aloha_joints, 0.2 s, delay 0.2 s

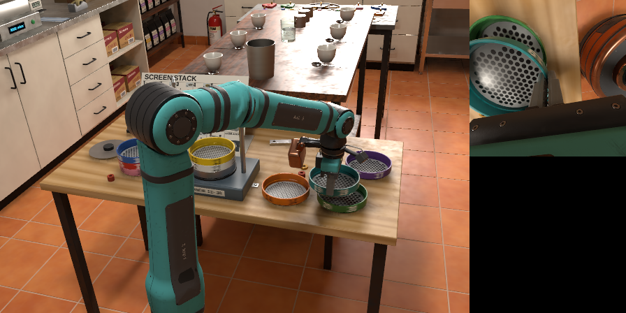R joints 7 -2 117 1 66 -121, 601 -67 82, 0 1 -100, -92 -40 0, 4. Base. Camera -423 -680 876, 62 61 -49, 67 -74 -6
[0.128, -0.033, 2.035, 0.012, 1.143, -2.116, 0.04, 0.000, 0.000, 0.000]

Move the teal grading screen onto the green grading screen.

[0.165, -0.007, 2.023, 0.005, 1.122, -2.152, 0.00, 0.000, 0.000, 0.000]
